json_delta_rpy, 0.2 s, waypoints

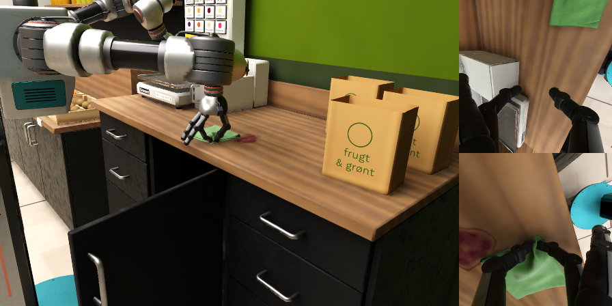R 527 -188 896, 1 4 -100, -98 17 0, 4, tips 0 -14 142, 23 93 137, 0 8 142, -23 92 137. L 516 79 1081, 48 11 -87, -84 -22 -49, 45, tips 0 32 145, 23 -102 129, 0 -31 147, -23 -102 129. Base. Camera 6 -1209 1264, 47 82 -34, 87 -49 2

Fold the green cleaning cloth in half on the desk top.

{"right": {"position": {"x": 0.6, "y": -0.5, "z": 0.0}, "rotation": {"roll": 0.0, "pitch": 0.1, "yaw": 0.1}, "grip": 0.16, "thumb": {"thumb_x": 0.0, "thumb_y": -8.0, "thumb_z": 3.0}, "index": {"index_x": 0.0, "index_y": 8.0, "index_z": -7.0}, "middle": {"middle_x": 0.0, "middle_y": 12.0, "middle_z": 4.0}, "ring": {"ring_x": 0.0, "ring_y": 10.0, "ring_z": -8.0}}, "left": {"position": {"x": 0.1, "y": -0.2, "z": 1.1}, "rotation": {"roll": 0.8, "pitch": -0.6, "yaw": -3.5}, "thumb": {"thumb_x": 0.0, "thumb_y": 0.2, "thumb_z": 0.0}, "index": {"index_x": 0.0, "index_y": 0.5, "index_z": 0.7}, "middle": {"middle_x": 0.0, "middle_y": -0.1, "middle_z": -0.1}, "ring": {"ring_x": 0.0, "ring_y": -0.2, "ring_z": -0.2}}}
